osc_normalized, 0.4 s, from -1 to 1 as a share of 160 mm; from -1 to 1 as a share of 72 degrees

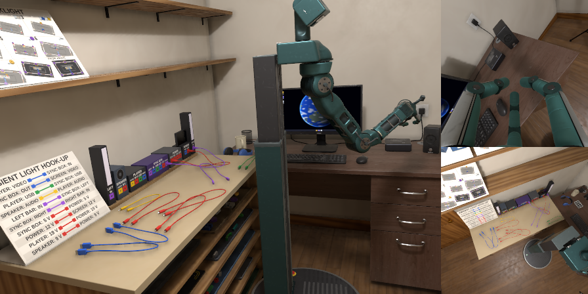R 522 467 1006, 32 72 -62, 2 -65 -76, 23, tips 0 -20 153, 17 10 153, -17 10 153. Base. Camera 123 -1560 1426, -28 93 -25, 96 27 -9

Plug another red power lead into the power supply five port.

[0.000, 0.000, 0.000, 0.000, 0.000, 0.000, 0.69, 0.000, 0.000, 0.000, 0.000, 0.000, 0.000, 0.000, 0.000, 0.000, -0.001, 0.000, 0.032]
